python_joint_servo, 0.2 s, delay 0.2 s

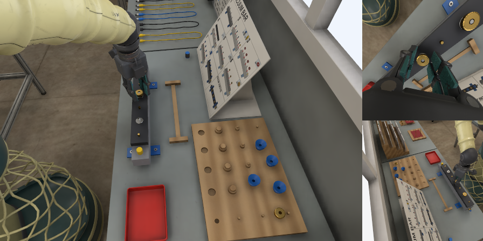R joints 139 28 35 116 -56 -54 -39, 652 -136 103, 0 0 -100, 100 7 0, 35. Torso joints 530. Camera 485 -692 668, 31 52 -80, 84 -54 -3
arm.servo_j([2.434, 0.491, 0.619, 2.027, -0.972, -0.946, -0.678])
arm.gripper.move(0.035)
torso.move(0.530)

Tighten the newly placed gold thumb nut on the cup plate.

arm.servo_j([2.339, 0.589, 0.756, 2.027, -1.091, -1.060, -1.458])
